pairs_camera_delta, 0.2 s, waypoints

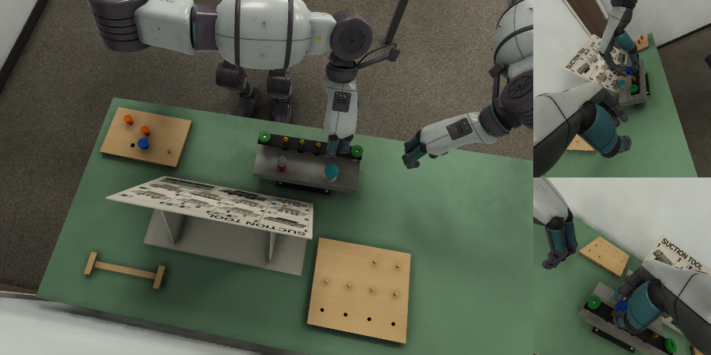R 171 -92 899, 5 35 94, -18 92 -33, 20, tips 21 36 153, 34 75 154, 8 76 154. L 373 -52 881, 3 36 93, 97 -23 5, 29, tips 21 -33 153, 33 -82 155, 9 -83 154. Base. Camera 1772, -3 -36 -93

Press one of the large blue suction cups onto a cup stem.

R: position x=+0 y=+1 z=+1 rotation rx=+1.1 ry=+0.9 rz=-0.4 grip=-15 thumb thumb_x=+1 thumb_y=+12 thumb_z=-3 index index_x=-1 index_y=-6 index_z=-2 middle middle_x=+0 middle_y=-7 middle_z=-3 | L: position x=+0 y=+0 z=+0 grip=-1 thumb thumb_x=+0 thumb_y=+0 thumb_z=+0 middle middle_x=+0 middle_y=+0 middle_z=+0 | base forward=+0 left=+0 turn_left=+0.0
